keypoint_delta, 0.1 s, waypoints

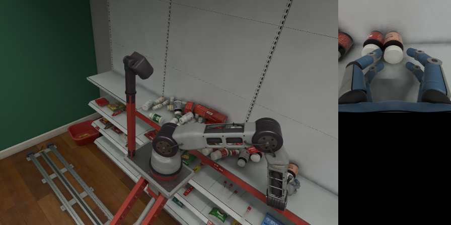R 741 907 758, 65 26 71, 74 0 -67, 53, tips 18 -35 147, 18 34 147, -18 34 147, -18 -35 147. Base. Camera 952, 5 56 83, 100 -9 0

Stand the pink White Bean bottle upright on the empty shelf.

R506506507497500503503500497t500500501i500500500m500500500r500500500
